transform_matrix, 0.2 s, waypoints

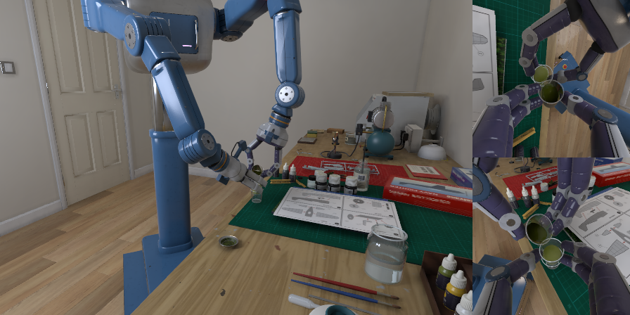R 486 155 799, -21 77 -60, 96 26 0, 26, tips 0 -21 144, 12 23 146, -12 20 146. L 462 176 836, -18 -31 -93, -63 -69 35, 26, tips 0 22 145, 12 -23 146, -12 -20 145. Camera 1170 -185 1086, -89 37 -26, 38 93 0
right matrix: -0.154 0.965 -0.212 0.486 0.575 0.262 0.775 0.155 0.803 -0.002 -0.596 0.799; gripper: 0.026; thumb: 0.000 -0.021 0.144; index: 0.012 0.023 0.146; middle: -0.012 0.020 0.146
left matrix: 0.755 -0.631 -0.180 0.462 -0.652 -0.691 -0.313 0.176 0.074 0.354 -0.932 0.836; gripper: 0.026; thumb: 0.000 0.022 0.145; index: 0.012 -0.023 0.146; middle: -0.012 -0.020 0.145

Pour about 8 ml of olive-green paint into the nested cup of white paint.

right matrix: -0.151 0.965 -0.215 0.485 0.575 0.262 0.775 0.155 0.804 -0.007 -0.594 0.796; gripper: 0.011; thumb: 0.000 -0.008 0.139; index: 0.012 0.010 0.142; middle: -0.012 0.012 0.144
left matrix: 0.763 -0.608 -0.221 0.463 -0.646 -0.702 -0.299 0.176 0.026 0.371 -0.928 0.835; gripper: 0.012; thumb: 0.000 0.012 0.142; index: 0.012 -0.013 0.143; middle: -0.012 -0.014 0.144
